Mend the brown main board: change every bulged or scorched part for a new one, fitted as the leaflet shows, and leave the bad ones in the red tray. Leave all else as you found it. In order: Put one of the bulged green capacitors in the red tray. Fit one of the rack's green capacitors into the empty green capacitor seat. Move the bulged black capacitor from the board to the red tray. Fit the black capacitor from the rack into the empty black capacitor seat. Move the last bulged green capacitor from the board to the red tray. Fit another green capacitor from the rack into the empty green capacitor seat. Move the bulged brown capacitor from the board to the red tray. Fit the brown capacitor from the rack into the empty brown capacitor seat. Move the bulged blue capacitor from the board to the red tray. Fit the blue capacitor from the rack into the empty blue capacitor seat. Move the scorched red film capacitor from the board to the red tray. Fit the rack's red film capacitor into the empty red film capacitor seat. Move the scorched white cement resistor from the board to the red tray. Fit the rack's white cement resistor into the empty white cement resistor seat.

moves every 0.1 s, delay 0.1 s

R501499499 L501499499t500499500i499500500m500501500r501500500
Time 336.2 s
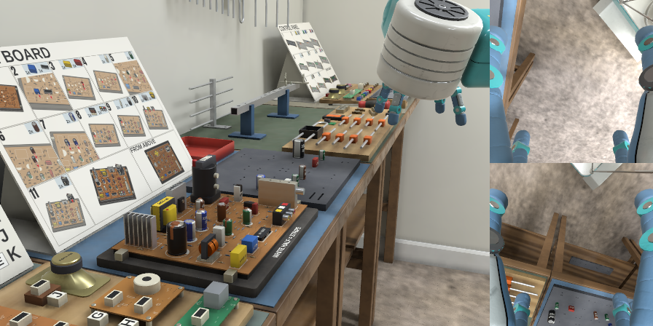C516 R625523512500600500427500432126t500427623i572500623m500572623r428500623e662490570 L569542470500600500573500568126t500573623i573500623m500427623r427500623e549511404

L501498500t500491500i491500500m500509500r509500500
L500497500t500488500i488500500m500512500r512500500e501493499
R500498500 Lt500489500i489500500m500511500r511500500
Lt500492500i489500500m500511500r511500500
L501499499t500494500i489500500m500511500r511500500
Lt500495500i489500500m500511500r511500500
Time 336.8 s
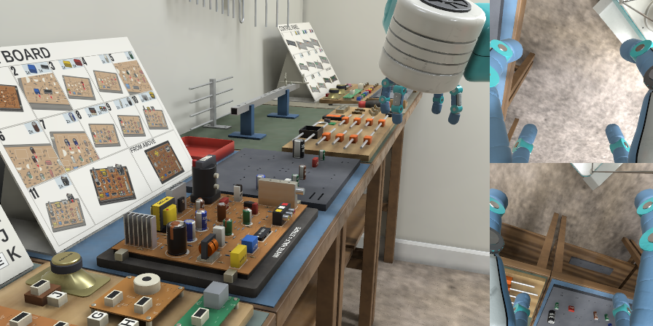C516 R625523512500600500427500432126t500427623i572500623m500572623r428500623e662489570 L569542470500600500573500568104t500559624i559500624m500441624r441500624e549509404

Lt500495500i489500500m500511500r511500500
Lt500494500i489500500m500511500r511500500
Lt500492500i489500500m500511500r511500500
L501496499t500491500i488500500m500512500r512500500
Lt500491500i488500500m500512500r512500500
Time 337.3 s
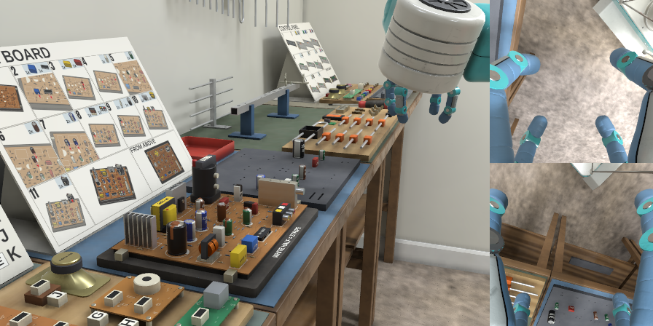C516 R625523512500600500427500432126t500427623i572500623m500572623r428500623e662489570 L569542470500600500573500568078t500549624i542500624m500458624r458500624e549509404

Lt500491500i487500500m500513500r513500500
Lt500488500i487500500m500513500r513500500
Lt500487499i487500499m500513499r513500499
Lt500487499i493500499m500507499r507500499
Lt500487500i494500500m500506500r506500500 B500500502
